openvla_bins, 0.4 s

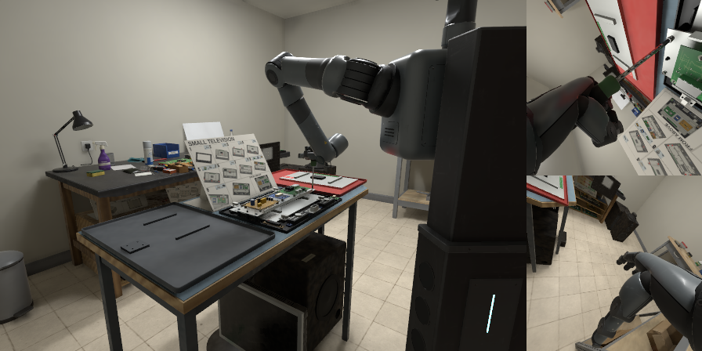R 985 -78 1150, 1 98 22, -20 -21 96, 96, tips 17 -26 116, 31 121 114, 6 122 115, -20 122 111. L 160 -86 1265, -88 7 48, -48 1 -88, 0, tips 23 -35 94, 25 -43 67, 6 -40 66, -13 -37 60. Base. Camera 370, -1 -98 -22

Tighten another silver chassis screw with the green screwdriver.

128 128 128 128 128 128 255 128 128 128 128 128 128 128 128 128 128 128 128 138 126 140 128 186 141 0 128 128 128 128 128 128 128 127 125 128 127 127 128 128 128
